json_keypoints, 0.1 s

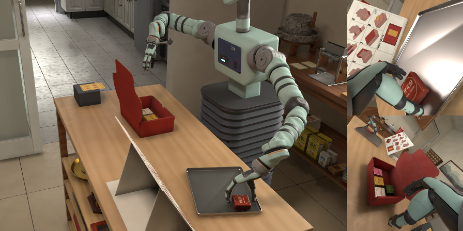R 429 -198 198, 13 12 -98, 73 66 18, 61, tips 13 3 105, 17 76 106, 3 77 105. L 493 654 27, 11 21 -97, -89 45 0, 73, tips 12 4 104, 18 -82 105, 3 -82 105. Base. Camera 1242 1450 877, -45 -77 -46, -87 48 5
{"right": {"points": [413.6, -212.8, 315.7, 399.5, -224.8, 190.4, 458.4, -171.0, 204.8], "thumb": [12.8, 2.8, 104.9], "index": [17.5, 76.4, 105.6], "middle": [3.2, 76.7, 105.2]}, "left": {"points": [480.5, 628.3, 143.4, 451.9, 674.6, 26.8, 534.9, 633.0, 26.9], "thumb": [12.2, 3.6, 104.4], "index": [18.1, -82.4, 105.2], "middle": [3.1, -81.6, 105.4]}, "base": [0.0, 0.0, 0.000]}

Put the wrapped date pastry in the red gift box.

{"right": {"points": [413.3, -213.2, 315.7, 399.2, -225.1, 190.4, 458.3, -171.2, 205.0], "thumb": [13.0, 2.4, 104.8], "index": [17.4, 76.6, 105.6], "middle": [3.2, 76.0, 105.2]}, "left": {"points": [480.3, 628.0, 138.3, 451.8, 674.5, 21.7, 534.6, 632.4, 21.7], "thumb": [12.3, 3.0, 104.4], "middle": [3.2, -81.4, 105.4]}, "base": [0.1, 0.1, 0.000]}
